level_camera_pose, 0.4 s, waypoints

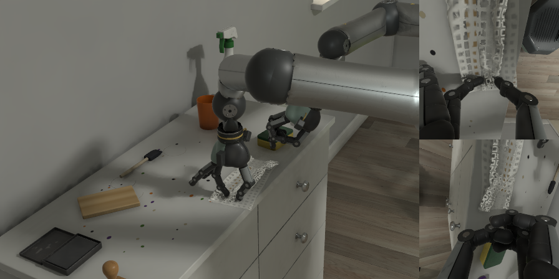R 149 729 1375, -52 85 8, -82 -53 21, 0, tips 0 23 106, 23 11 108, 0 17 147, -23 11 108. L 15 758 1205, 0 100 1, 84 0 -55, 18, tips 0 19 145, 23 -99 132, 0 -17 146, -23 -102 129. Camera 776, -2 45 89, 100 5 0
R537682594448585508418447521000t500500500i500500500m500500500r500500500 L504689551500600501584500445018t500500500i500500500m500500500r500500500

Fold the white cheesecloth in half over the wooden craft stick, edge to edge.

Rm500497499r500499501 L504689551500600501584500445006t500492500i500497497m500506500
